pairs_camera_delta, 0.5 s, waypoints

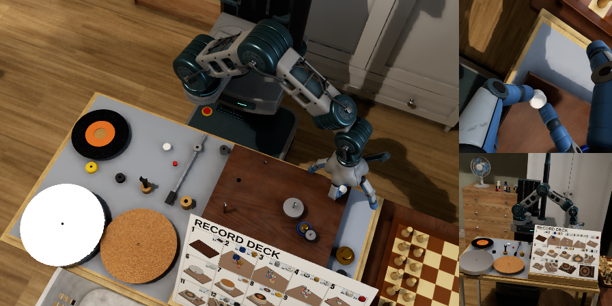R 315 95 1317, 11 52 85, -61 71 -36, 17, tips 0 -16 156, 97 0 156, 0 20 157, -100 0 155. Base. Camera 2053, 1 -45 -89

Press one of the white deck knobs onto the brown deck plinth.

position x=+0 y=+1 z=+1 rotation rx=-0.4 ry=+0.1 rz=-0.5 grip=-15 thumb thumb_x=+0 thumb_y=+12 thumb_z=-5 index index_x=+0 index_y=+0 index_z=+0 middle middle_x=+0 middle_y=-20 middle_z=-11 ring ring_x=+2 ring_y=+0 ring_z=+1 | base forward=+0 left=+0 turn_left=+0.0
